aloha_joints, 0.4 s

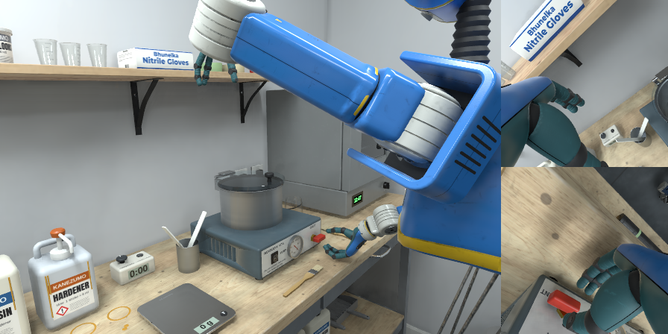R joints -19 39 -33 126 -18 -48 -114, 429 -225 64, 100 -8 -4, -3 20 -98, 38, tips 15 21 125, 21 73 125, 5 74 126. L joints 112 56 -68 85 86 -91 54, 604 101 598, 0 0 -100, -100 0 0, 96, tips 15 12 123, 21 -106 124, 4 -106 125. Torso joints 796. Base. Camera -25 757 549, 61 -76 -21, -78 -62 -4
[1.957, 0.984, -1.181, 1.490, 1.509, -1.594, 0.942, 1.00, 0.015, 0.012, 0.123, 0.021, -0.106, 0.124, 0.004, -0.106, 0.125, -0.337, 0.677, -0.575, 2.192, -0.316, -0.833, -1.984, 0.40, 0.015, 0.021, 0.125, 0.021, 0.073, 0.125, 0.005, 0.074, 0.126, 0.796, 0.000, 0.000, 0.000]

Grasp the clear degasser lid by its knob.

[1.957, 0.985, -1.181, 1.489, 1.509, -1.594, 0.941, 1.00, 0.015, 0.012, 0.123, 0.021, -0.106, 0.124, 0.004, -0.106, 0.125, -0.259, 0.879, -0.506, 2.374, 0.193, -1.007, -2.033, 0.60, 0.015, 0.011, 0.125, 0.021, 0.083, 0.125, 0.005, 0.083, 0.125, 0.796, 0.000, 0.000, 0.000]
